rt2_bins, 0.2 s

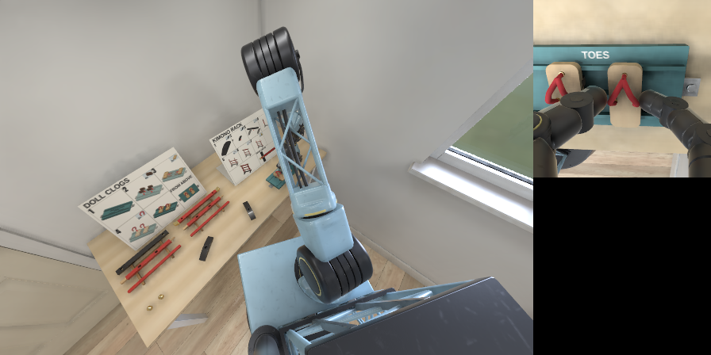R 650 -114 54, -1 8 -100, 49 -87 -7, 30, tips 0 -27 176, 30 106 171, 0 26 178, -30 105 170. Base. Camera 10 183 906, 56 -16 -81, -27 -96 0

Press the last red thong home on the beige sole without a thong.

0 128 128 128 128 128 128 193 128 127 128 128 128 128 128 130 128 128 128 128 128 128 128
